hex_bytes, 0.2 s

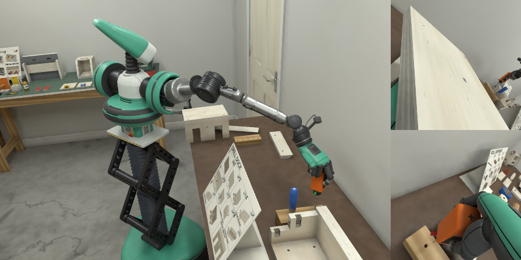R 389 727 919, 9 100 1, 51 -4 -86, 35, tips 5 23 123, 24 70 125, 8 75 125, -10 43 56, -22 41 51. L -3 868 1696, 10 1 -99, -99 1 -10, 13, tips 14 -30 124, 23 -57 125, 5 -58 125, -12 -58 121, -28 -57 109. Base. Camera 971, -4 48 88, 100 8 0

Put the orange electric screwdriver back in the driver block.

7FE7F480B80D81C802CB7800800800800800800800800800800800800800800800800800800800800800FFF800800800800800800800800800800800800800800800800800800
